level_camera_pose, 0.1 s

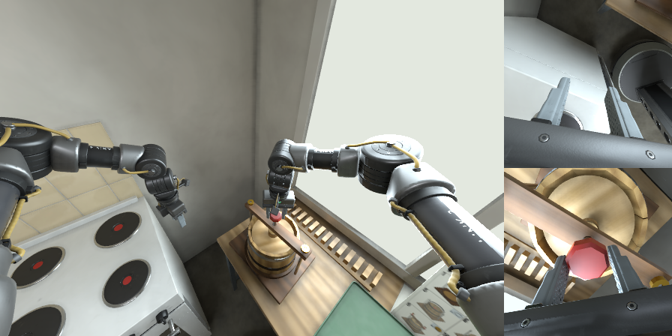R 94 561 409, 0 100 0, -100 0 5, 49. L -288 569 392, 0 100 0, 77 0 -63, 44. Base. Camera 862, 0 62 79, 100 0 0
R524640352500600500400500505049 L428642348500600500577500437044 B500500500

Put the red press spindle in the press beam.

R523640352500600500400500505063
